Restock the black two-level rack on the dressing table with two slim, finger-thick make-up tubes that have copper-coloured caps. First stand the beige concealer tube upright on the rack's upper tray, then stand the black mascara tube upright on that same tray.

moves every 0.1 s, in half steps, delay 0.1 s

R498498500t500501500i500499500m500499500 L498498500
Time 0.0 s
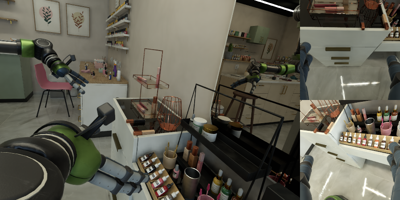C517 R487551319540553575573531439126t500425646i512573647m488573647e399499287 L426551438572565523529502404126t500575645i512426647m488426647e314502387

R498494506t500509500i500491500m500491500
R500488516498500502500t500512500i500488500m500488500
R504476538494502504500t500511500i500489500m500489500 L498500500
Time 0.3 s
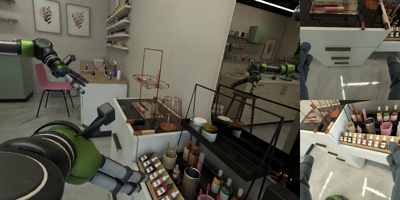C517 R487550319540553575573531439120t500430646i512568647m488568647e398499287 L426551438572565523529502404126t500575645i512426647m488426647e314502387

R508462560488502506500t500510499i500490499m500490499
R513446584484504508500t500511500i500489500m500489500
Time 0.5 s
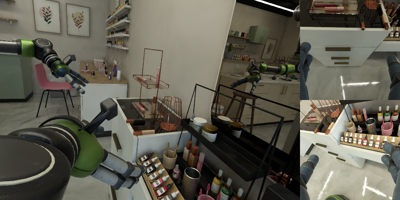C517 R488547324539556573572531438103t500439646i512560647m488560647e397499289 L426551438572565523529502404126t500575645i512426647m488426647e314503387

R513432604480506510500t500511500i500489500m500489500
R515422616478508510500t500512500i500488500m500488500
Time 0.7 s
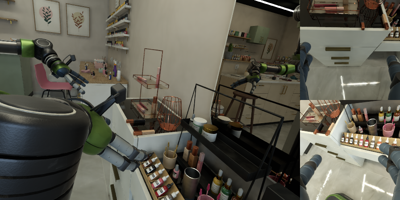C517 R489544330539560570571529436093t500444646i512554647m488554647e396500292 L426551438572565523529502404126t500575645i512426647m488426647e314503387

R515418622478510510500t500501500i500500499m500500499
R513418624478510510500t500509500i500493500m500493500
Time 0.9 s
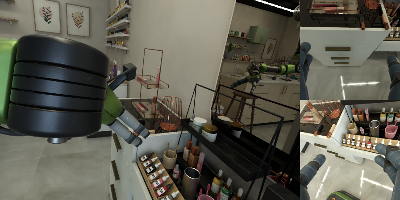C517 R491535343538568563567526431079t500451646i512547647m488547647e396500295 L426551438572565523529502404126t500575645i512426647m488426647e314503387

R511418624478512512500t500503500i500496500m500496500
R511416624478512510500t500504500
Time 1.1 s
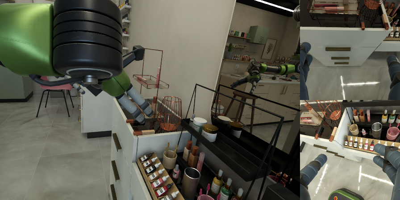C517 R492530351538572558565524428077t500453646i512547647m488547647e398499299 L426551438572565523529502404126t500575645i512426647m488426647e314503387

R509416622478514510500t500506499i500494500m500494500
R509416622480514508500t500518498i500487499m500487499
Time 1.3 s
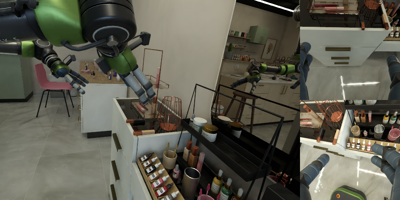C517 R494523362537577551561521424072t500455646i512544647m488544647e401498303 L426551438572565523529502404126t500575645i512426647m488426647e314502387

R507416622480516508500t500505500i500496500m500496500
R507416624480516508500t500495500i500503500m500503500
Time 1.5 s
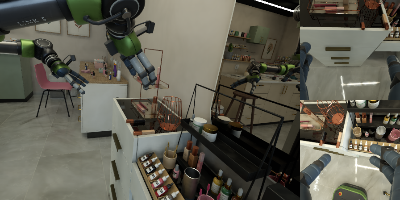C517 R495516373537582544557518420055t500465645i512537646m488537646e406495309 L426551438572565523529502404126t500575645i512426647m488426647e314502387

R505414624478518508500
R505416622478520508500
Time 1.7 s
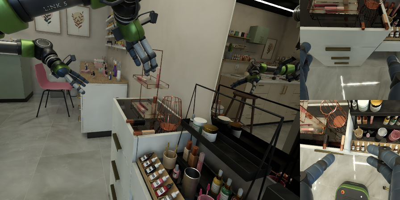C517 R496509384537585537552514416062t500460645i512540647m488540647e411491316 L426551438572565523529502404126t500575645i512426647m488426647e314502387

R503414620480520506500
R501420612482520504500
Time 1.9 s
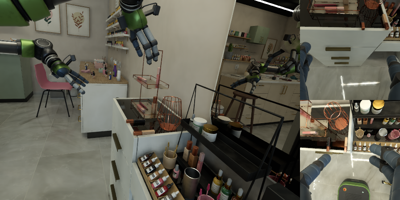C517 R496500397536589526545508411069t500456645i512542647m488542647e416485325 L426551438572565523529502404126t500575645i512426647m488426647e314502387

R499428600484518504500
R499444576488514502500
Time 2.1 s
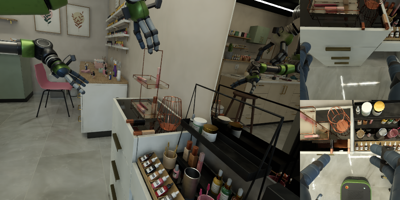C517 R497495404536591521541504409069t500456645i512542647m488542647e420479333 L426551438572565523529502404126t500575645i512426647m488426647e314502387

R498460552492508502500
R498476528496504500500
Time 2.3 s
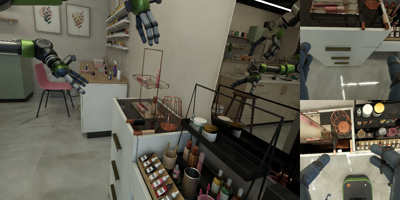C517 R497490412536592515537501407069t500456645i512542647m488542647e422475338 L426551438572565523529502404126t500575645i512426647m488426647e314502386

R498486510498502500500
hold
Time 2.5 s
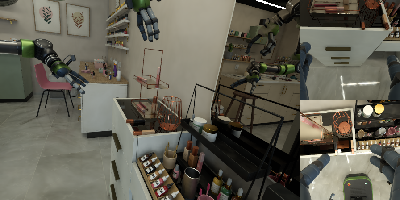C517 R497489414536592514536500407069t500456645i512542647m488542647e422473339 L426551438572565523529502404126t500575645i512426647m488426647e314502386

hold
hold
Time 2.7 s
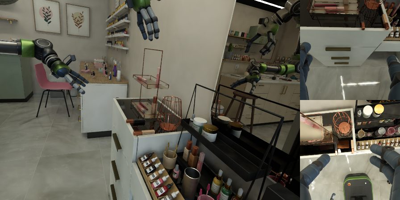C517 R497488414536592514536500407069t500456645i512542647m488542647e422473339 L426551438572565523529502404126t500575645i512426647m488426647e314502386

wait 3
R498498496 L498498498
R498498494
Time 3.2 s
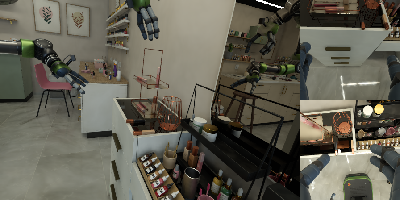C517 R497488414536592514536500407069t500456645i512542647m488542647e422473339 L426551438572565523529502404126t500575645i512426647m488426647e314502386

hold
hold
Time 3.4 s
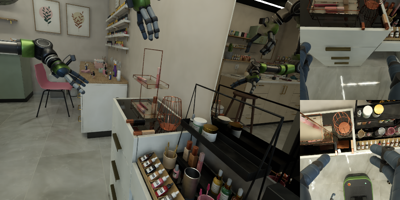C517 R497488413536592514536500407069t500456645i512542647m488542647e422473339 L425551438572565523529502404126t500575645i512426647m488426647e314502386

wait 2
R498502498 L498502498
R498510498e502510502 L498510498e502512502
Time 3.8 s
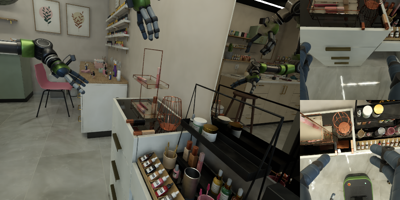C517 R497488413536592514536500407069t500456645i512542647m488542647e422473339 L425551438572565523529502404126t500575645i512426647m488426647e314502386

R498518498e502520502 L498518498e502522502
R498528498e502530502 L500528498e502532502
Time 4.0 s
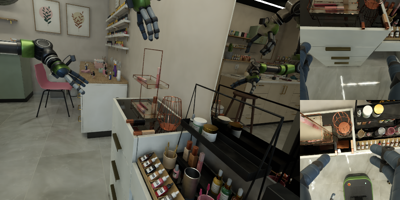C517 R497490413536592514536500407069t500456645i512542647m488542647e422475339 L425553438572565523529502404126t500575645i512426647m488426647e314504386

R498534498e502536502 L500534498e502538502
R498544498e502544500 L500544498e502546502
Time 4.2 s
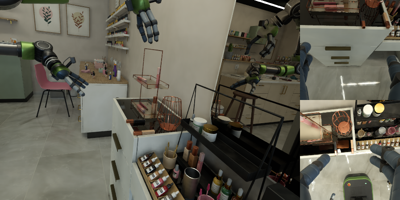C517 R497492413536592514536500407069t500456645i512542647m488542647e422478339 L425555438572565523529502404126t500575645i512426647m488426647e314507386

R498552498e500550500 L498552498e502550502
R498558498e500552500 L498560498e502552502
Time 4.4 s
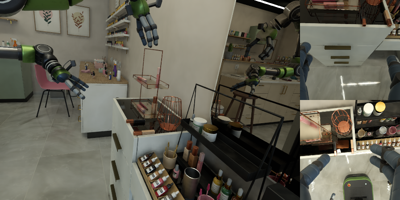C517 R497497413536592514536500407069t500456645i512542647m488542647e422483339 L426559438572565523529502404126t500575645i512426647m488426647e314512387

R498560498e498552498 L498560500e504552502
R498554498e500552500 L498554500e502552502
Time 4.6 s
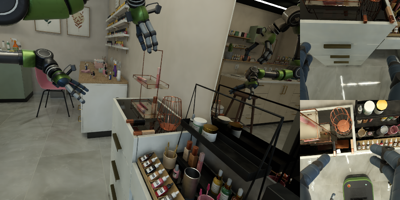C517 R497503413536592514536500407069t500456645i512542647m488542647e422487339 L426566438572565523529502404126t500575645i512426647m488426647e314516387

R498552498e500552500 L498552498e502552502
R498550498e502550500 L498550498e502552502
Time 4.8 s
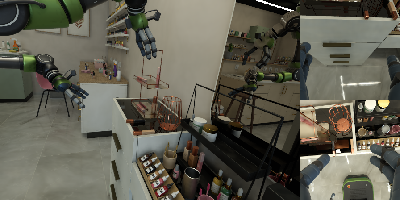C517 R497507413536592514536500407069t500456645i512542647m488542647e422492339 L426569438572565523529502404126t500575645i512426647m488426647e315521387

R498550496e500550500 L498552498e502552502
R498548496e502550500 L498548498e502552502
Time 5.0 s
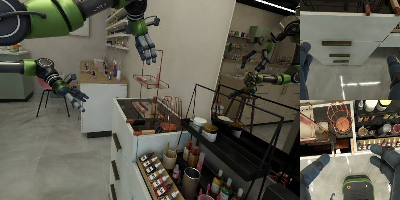C517 R497512413536592514536500407069t500456645i512542647m488542647e422497339 L425574438572565523529502404126t500575645i512426647m488426647e315525387

R498548496e502550500 L498548498e502552502
R498550498e502550500 L498550498e502552502
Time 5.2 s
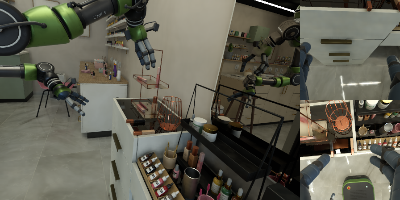C517 R497516413536592514536500407069t500456645i512542647m488542647e422501339 L425578438572565523529502404126t500575645i512426647m488426647e314530387

R498550498e502550502 L500550498e502552502
R498552498e502550502 L500552498e502552502
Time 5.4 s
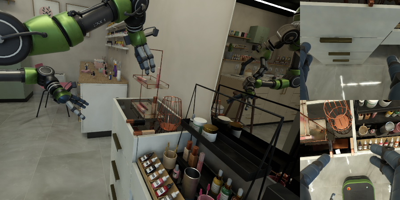C517 R497521413536592514536500407069t500456645i512542647m488542647e422506339 L425583438572565523529502404126t500575645i512426647m488426647e314534387

R498550498e502550502 L500550498e502552502
R498548498e502548502 L498548498e502552502
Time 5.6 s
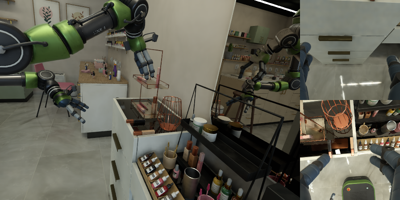C517 R497525413536592514536500407069t500456645i512542647m488542647e422510339 L426588438572565523529502404126t500575645i512426647m488426647e315539387

R498550498e502550500 L498550498e502552502
R498548498e502550502 L498550498e502552502
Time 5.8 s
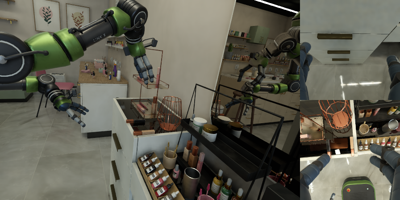C517 R497531413536592514536500407069t500456645i512542647m488542647e422515339 L425593438572565523529502404126t500575645i512426647m488426647e314543387

R498548498e502550502 L498550500e502552502
R498550498e502550500 L498550500e502552502
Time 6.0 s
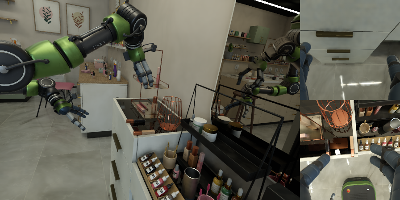C517 R497534413536592514536500407069t500456645i512542647m488542647e422519339 L425597438572565523529502404126t500575645i512426647m488426647e314548387

R498548498e502550500 L498548500e502552502
R498552498e502550500 L500550498e502552502
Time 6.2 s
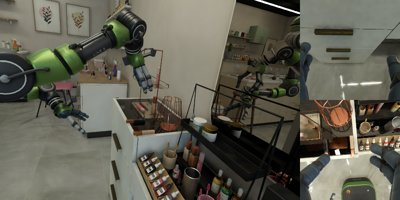C517 R497540413536592514536500407069t500456645i512542647m488542647e422524339 L425602438572565523529502404126t500575645i512426647m488426647e315553387

R498548498e502550502 L500548498e502552502
R498550498e502550500 L500550498e502552502
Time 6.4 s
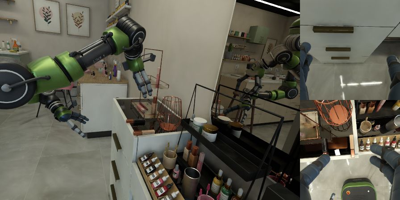C517 R497543413536592514536500407069t500456645i512542647m488542647e422529339 L425606438572565523529502404126t500575645i512426647m488426647e315557387

R500550498e502550500 L498550498e502552502
R500550498e502550500 L498552498e502552502
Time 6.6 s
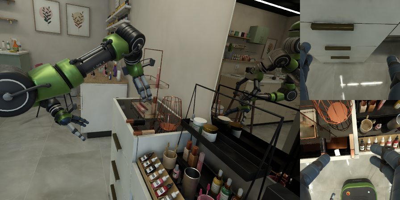C517 R497548413536592514536500407069t500456645i512542647m488542647e422533339 L426610438572565523529502404126t500575645i512426647m488426647e315562387

R498550498e502550500 L498550498e502552502
R498548498e502550502 L498548498e502552502
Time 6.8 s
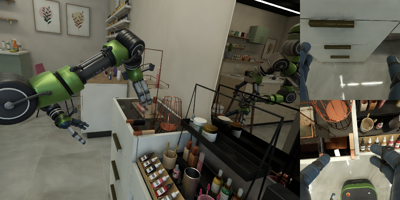C517 R497554413536592514536500407069t500456645i512542647m488542647e422538339 L425616438572565523529502404126t500575645i512426647m488426647e315566387

R498548498e502550500 L498548498e502552502
R498548498e502550500 L498550498e502552502
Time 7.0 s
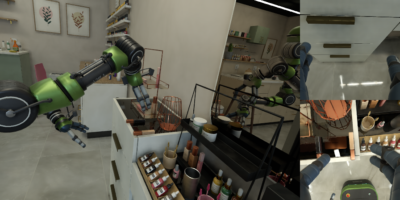C517 R497557413536592514536500407069t500456645i512542647m488542647e422542339 L425619438572565523529502404126t500575645i512426647m488426647e314571387

R498550498e500550500 L500550500e502552502
R498550498e500550500 L500550500e502552502
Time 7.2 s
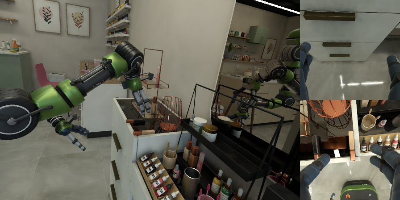C517 R497561413536592514536500407069t500456645i512542647m488542647e422547339 L425624438572565523529502404126t500575645i512426647m488426647e314575387

R498550498e502550500 L500548500e502552502
R498548498e502550502 L498548498e500552500
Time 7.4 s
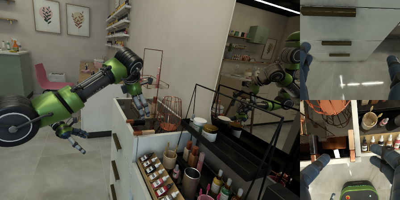C517 R497566413536592514536500407069t500456645i512542647m488542647e422551339 L425628438572565523529502404126t500575645i512426647m488426647e315580387

R498544498e504548502 L498544498e500552500
R500536498e504544504 L498538498e500550500
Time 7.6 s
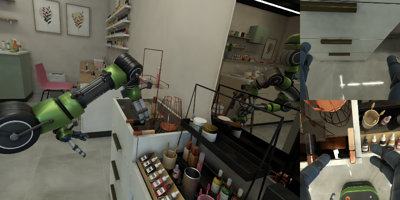C517 R497571413536592514536500407069t500456645i512542647m488542647e422556339 L425633438572565523529502404126t500575645i512426647m488426647e314584387

R500528498e504534502 L500528498e500540500
R500518498e502522502 L500520498e502526502
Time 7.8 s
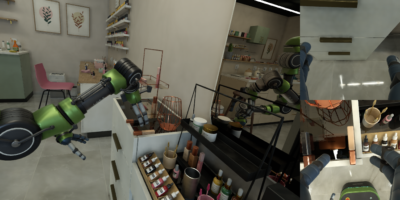C517 R497574413536592514536500407069t500456645i512542647m488542647e422559339 L425637438572565523529502404126t500575645i512426647m488426647e314588387

R498510498 Le502512502
hold
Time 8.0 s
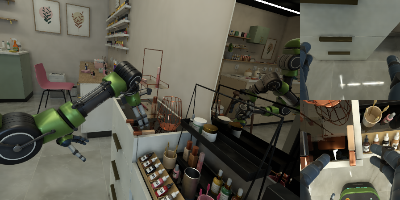C517 R497575413536592514536500407069t500456645i512542647m488542647e422561339 L425638438572565523529502404126t500575645i512426647m488426647e314590387

hold
hold
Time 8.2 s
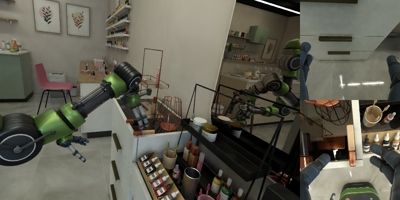C517 R497576413536592514536500407069t500456645i512542647m488542647e422561339 L425638438572565523529502404126t500575645i512426647m488426647e314590387

R502504498498500504500t500506500i500494500m500494500
R506508500496500508500t500512500i500488500m500488500
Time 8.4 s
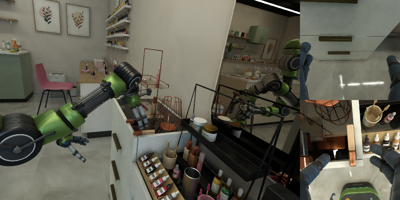C517 R497576413536592514536500407067t500457645i512542647m488542647e422561339 L425638438572565523529502404126t500575645i512426647m488426647e314590387

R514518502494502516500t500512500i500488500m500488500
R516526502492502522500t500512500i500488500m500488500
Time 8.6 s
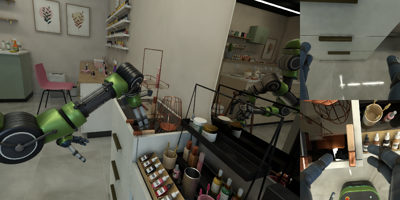C517 R498578413530595511536500407048t500467645i512532647m488532647e424558340 L425638438572565523529502404126t500575645i512426647m488426647e314590387

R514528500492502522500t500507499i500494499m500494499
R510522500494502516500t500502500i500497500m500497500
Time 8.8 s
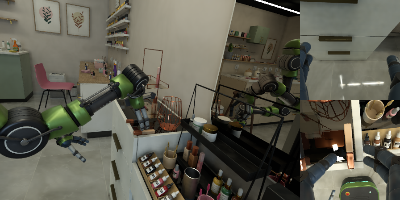C517 R499580414525596509535500406040t500471645i512528646m488528646e427555341 L426638438572565523529502404126t500575645i512426647m488426647e314590387

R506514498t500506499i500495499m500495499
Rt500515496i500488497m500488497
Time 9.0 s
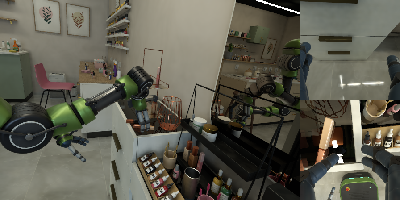C517 R500582414522597508535500406034t500474645i512526646m488526646e428553342 L426638438572565523529502404126t500575645i512426647m488426647e314590387

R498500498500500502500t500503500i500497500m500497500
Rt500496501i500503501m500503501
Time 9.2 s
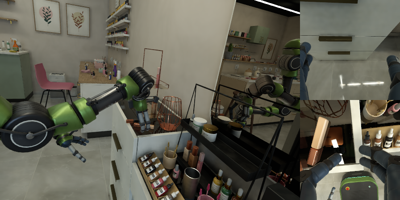C517 R500582414522597508535500406022t500481643i512520645m488520645e428553342 L425638438572565523529502404126t500575645i512426647m488426647e314590387

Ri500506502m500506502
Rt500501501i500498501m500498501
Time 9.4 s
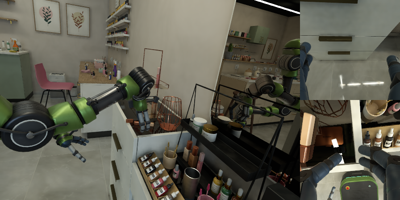C517 R500582414521597508535500406034t500474645i512525646m488525646e429552342 L425638438572565523529502404126t500575645i512426647m488426647e314590387

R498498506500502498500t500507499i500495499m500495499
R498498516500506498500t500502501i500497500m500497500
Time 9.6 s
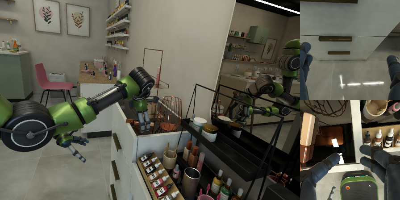C517 R500582414522597508534500406025t500479645i512521646m488521646e429552342 L425638438572565523529502404126t500575645i512426647m488426647e314590387

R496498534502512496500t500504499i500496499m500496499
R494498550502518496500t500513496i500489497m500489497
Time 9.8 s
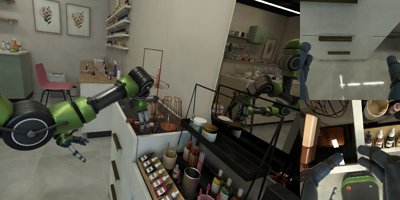C517 R500582416522597507532500405025t500478645i512521646m488521646e428551343 L425638438572565523529502404126t500575645i512426647m488426647e314590387

R493498570502526494500t500503499i500498500m500498500
R493498580502530492500t500508498i500494499m500494499
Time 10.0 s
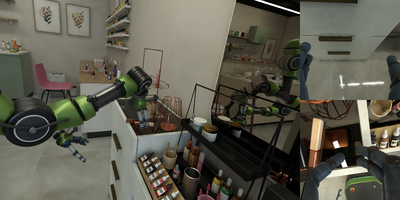C517 R499582424524597505522500403013t500485643i512516645m488516645e427549347 L425638438572565523529502404126t500575645i512426647m488426647e314590387

R493498580502528492500t500493503i500505502m500505502
R495496570502524492500
